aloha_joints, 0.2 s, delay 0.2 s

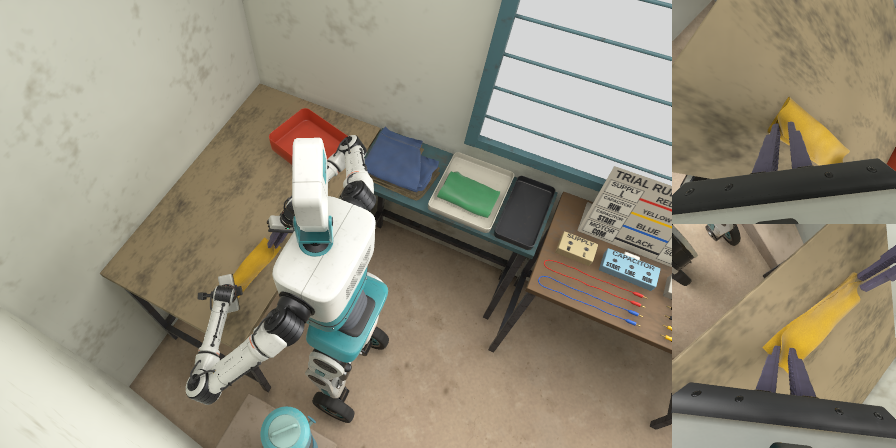R joints 54 58 -89 131 37 -58 -48, 378 -134 837, 36 30 -88, 68 57 47, 16. L joints 48 51 -76 123 47 -61 -68, 406 104 841, 30 -36 -88, 57 -68 47, 16. Torso joints 408. Base. Camera -357 589 2596, 27 -45 -85, -89 -46 -4
[0.833, 0.898, -1.331, 2.151, 0.828, -1.061, -1.184, 0.12, 0.943, 1.012, -1.555, 2.284, 0.654, -1.021, -0.835, 0.12, 0.408, 0.000, 0.000, 0.000]

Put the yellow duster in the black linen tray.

[0.848, 0.928, -1.317, 2.193, 0.853, -1.080, -1.180, 0.16, 0.959, 1.043, -1.543, 2.328, 0.679, -1.038, -0.837, 0.16, 0.408, 0.000, 0.000, 0.000]
